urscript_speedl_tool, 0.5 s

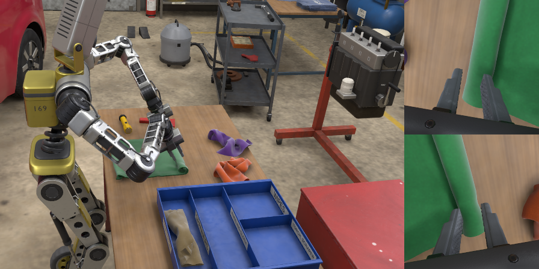R -25 1062 1699, 40 88 24, 87 -45 20, 26. L -75 1061 1903, 47 88 -2, -87 46 -20, 26. Base. Camera 1130, 4 49 87, 100 -7 0

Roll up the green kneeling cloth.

speedl(in_tool([-0.002, 0.030, 0.017, 0.60, 0.00, 0.08]), a=5) # right
rq_move(187) # right
speedl(in_tool([-0.005, -0.030, 0.020, -0.62, 0.00, -0.09]), a=5) # left
rq_move(185) # left
set_base([0.000, 0.000, 0.000])
